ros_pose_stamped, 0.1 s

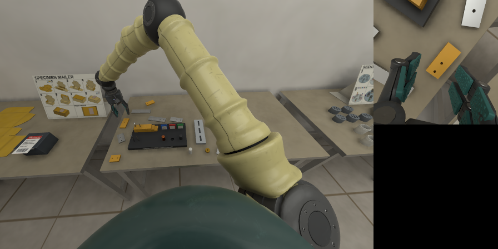R 865 49 108, -1 0 -100, 12 99 0, 58. Base. Head -28 47. Camera 120 -38 653, 60 -32 -73, -47 -88 0
pose: {position: {x: 0.8652, y: 0.0489, z: 0.1075}, orientation: {x: -0.060, y: -0.998, z: 0.000, w: 0.003}}
gripper: {position: 0.0577}
base: {forward: 0.0000, left: 0.0000, turn_left: 0.000}
head: {pan: -0.488, tilt: 0.824}

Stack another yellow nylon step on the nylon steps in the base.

pose: {position: {x: 0.8831, y: 0.0574, z: 0.0784}, orientation: {x: -0.189, y: -0.982, z: 0.002, w: -0.001}}
head: {pan: -0.487, tilt: 0.824}
